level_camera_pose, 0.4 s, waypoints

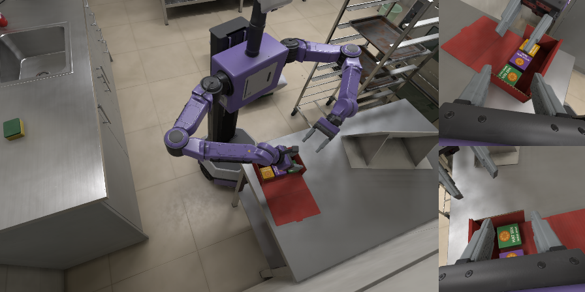R 365 867 458, 81 57 18, 21 0 -98, 57. L 440 847 529, -60 58 -55, -67 0 74, 62. Base. Camera 1802, 3 85 52, 100 -3 0
R591717365581557518521500402057 L610712382440558445433500574062 B500500500

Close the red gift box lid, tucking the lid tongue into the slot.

R576714337585552500500500400035 L592721388422557476471501596044
